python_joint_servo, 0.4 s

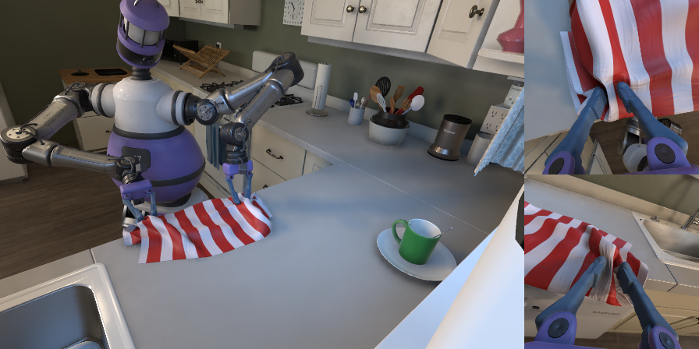R joints 79 0 -103 99 -3 -59 -86, 481 204 943, 73 64 -25, 66 -75 0, 19. L joints 11 123 -26 138 85 -55 83, 327 449 939, 24 19 -95, 63 -78 0, 19. Torso joints 188. Camera 1100 587 1471, -87 -9 -49, -14 99 7
right.servo_j([1.382, 0.000, -1.797, 1.731, -0.046, -1.026, -1.500])
right.gripper.move(0.019)
left.servo_j([0.191, 2.154, -0.445, 2.405, 1.476, -0.953, 1.453])
left.gripper.move(0.019)
torso.move(0.188)

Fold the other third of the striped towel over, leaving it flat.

right.servo_j([1.408, 0.001, -1.780, 1.748, -0.010, -1.037, -1.516])
right.gripper.move(0.027)
left.servo_j([0.225, 2.178, -0.432, 2.400, 1.538, -0.968, 1.413])
left.gripper.move(0.027)
